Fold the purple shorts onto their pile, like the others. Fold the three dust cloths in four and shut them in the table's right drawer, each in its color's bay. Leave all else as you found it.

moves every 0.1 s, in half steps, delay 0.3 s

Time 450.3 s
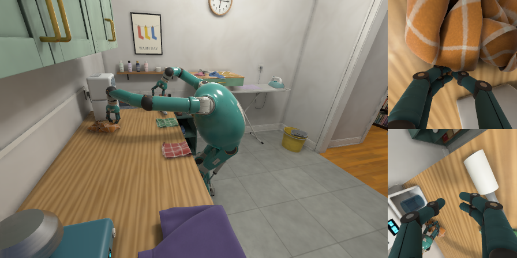C527 R421606610449586496586550492027t500477645i512521647m488521647e467567684 L358635535484599506401484505000t500507647i512493648m488494648e434584498

Lt500477488i500515491m500517491
Lt500476487i500517491m500519490
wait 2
L504498513
L508492524500502498500
L510484530
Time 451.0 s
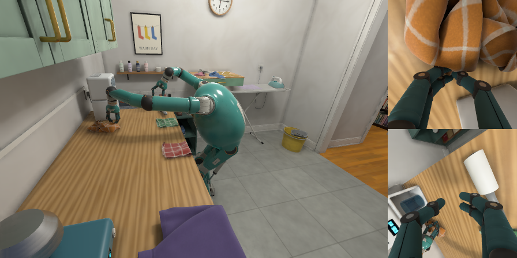C527 R421606610449586496586550492027t500477645i512521647m488521647e467567684 L358635535484599506401484505000t500506647i512494647m488495648e434584498

L513480529
L518476524499500504500m500518491
L521470518501500506500
L526462515500500510500
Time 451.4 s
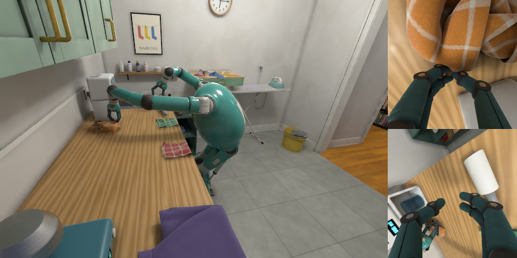C527 R421606610449586496586550492027t500477645i512521647m488521647e467567684 L359633539485599506401485506000t500506647i512494647m488495648e434583500

L530456514500500512500
L532450514502500513500
L532444512501500515500
L531442508501500515500
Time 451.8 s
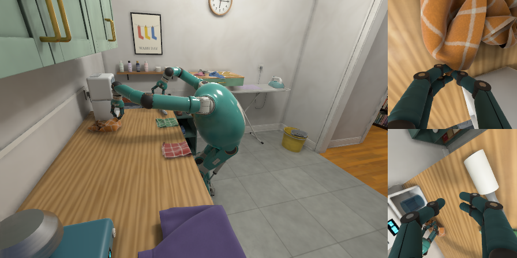C527 R421606610449586496586550492027t500477645i512521647m488521647e467567684 L364627544480598506402480506000t500506647i512494647m488496648e435579496

L530440504501502515500
L529436499503502515500
L529434495503502515500
L528432491501502515500
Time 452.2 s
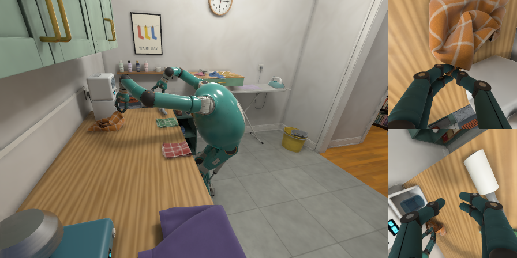C527 R421606610449586496586550492027t500477645i512521647m488521647e467567684 L371615546469595507405469506000t500506647i512494647m488496648e438574488

L527430489501502516500
L525430486503500517500
L525430484503500517500e528466473
L523428484501502515500e527468477
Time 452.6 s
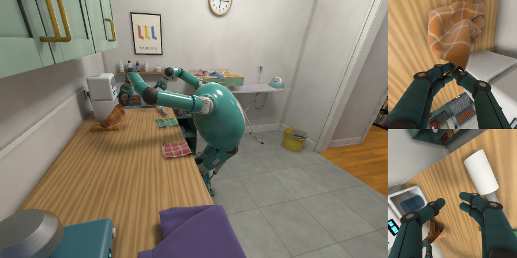C527 R421606610449586496586550492027t500477645i512521647m488521647e467567684 L377598545457590509410456507000t500506647i512494647m488496648e444566480

L521428486501502515500
L519430487501502515500
L519432487502502513500
L517434487502502513500
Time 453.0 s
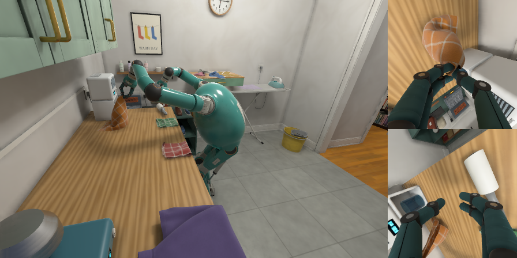C527 R421606610449586496586550492027t500477645i512521647m488521647e467567684 L382584542447584511416446506000t500506647i512494647m488496648e448561475

L515438485502500513500
L515438487502500513500
L514440488500502510500
L512444488500502510500
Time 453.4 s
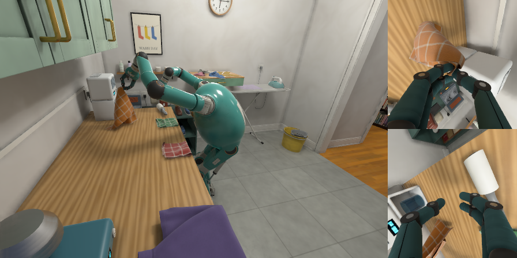C527 R421606610449586496586550492027t500477645i512521647m488521647e467567684 L386569539438578512422437507000t500506647i512494647m488496648e453557472

L510448488502500511500
L508452489502500509500
L508454489500502508500
L506460491500502508500
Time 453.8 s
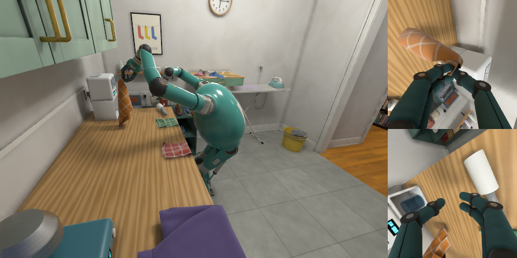C527 R421606610449586496586550492027t500477645i512521647m488521647e467567684 L389555536432572514428431507000t500506647i512494647m488496648e455553471

L504464491500500508500e513486496
L504468491501500506500
L503472493501500504500
L503484496
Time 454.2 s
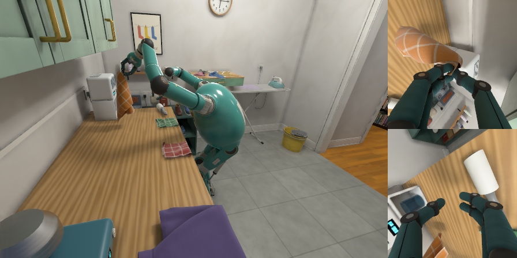C527 R421606610449586496586550492027t500477645i512521647m488521647e467567684 L391544534427567515433426507000t500506647i512494647m488496648e458550471

L500496498500500502500
L500500500
hold
hold
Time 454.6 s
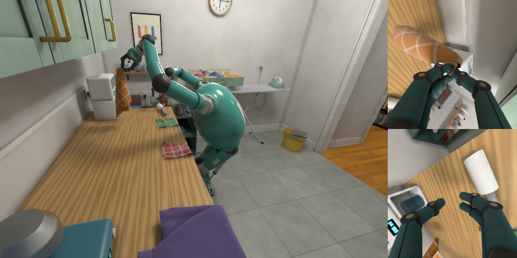C527 R421606610449586496586550492027t500477645i512521647m488521647e467567684 L391540533425565516435424506000t500506647i512494647m488496648e459549471

hold
hold
hold
hold
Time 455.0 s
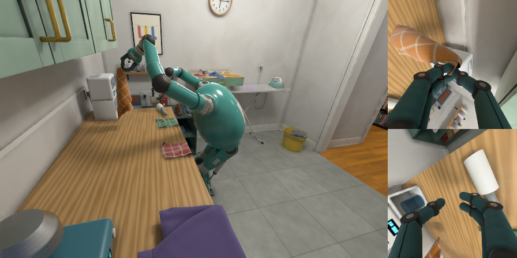C527 R421606610449586496586550492027t500477645i512521647m488521647e467567684 L391539533425564515436424506000t500506647i512494647m488496648e459549470

hold
hold
hold
hold
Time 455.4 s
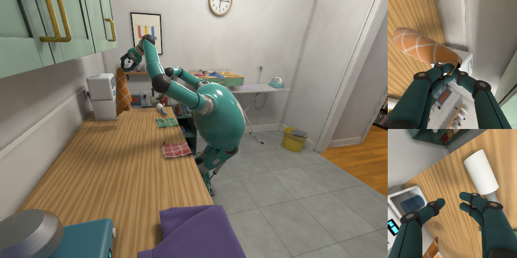C527 R421606610449586496586550492027t500477645i512521647m488521647e467567684 L391540533425564515436424506000t500506647i512494647m488496648e459549470

hold
hold
hold
hold
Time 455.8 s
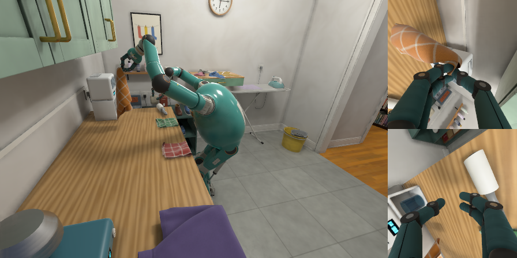C527 R421606610449586496586550492027t500477645i512521647m488521647e467567684 L391540533425564515436424506000t500506647i512494647m488496648e459549470

hold
hold
hold
hold
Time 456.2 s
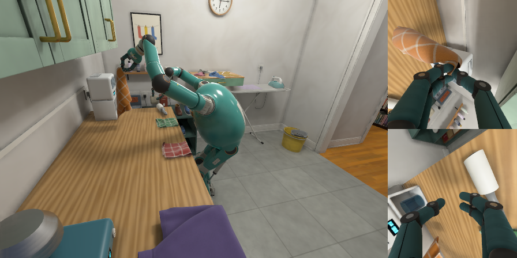C527 R421606610449586496586550492027t500477645i512521647m488521647e467567684 L391540533425564515436424506000t500506647i512494647m488496648e459549470

hold
hold
hold
hold
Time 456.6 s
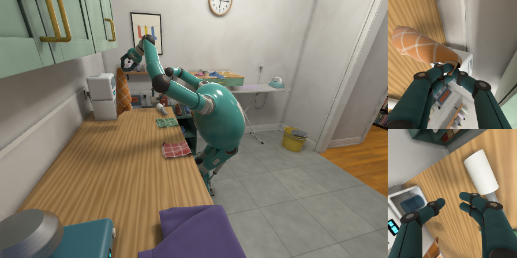C527 R421606610449586496586550492027t500477645i512521647m488521647e467567684 L391540533425564515436424506000t500506647i512494647m488496648e459549470

hold
hold
hold
hold
